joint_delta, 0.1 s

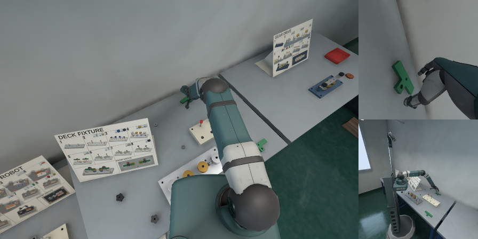R joints -11 81 64 -12 -45, 770 130 53, 37 -36 -86, 70 71 1, 49, tips 15 3 125, 15 91 126, 6 44 75. Torso joints 860. Base. Head 2 58. Camera 9 175 947, 53 2 -85, 3 -100 0

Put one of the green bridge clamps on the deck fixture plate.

R499509492498501500t500499500i500500500m501500500 B500500500 E500499
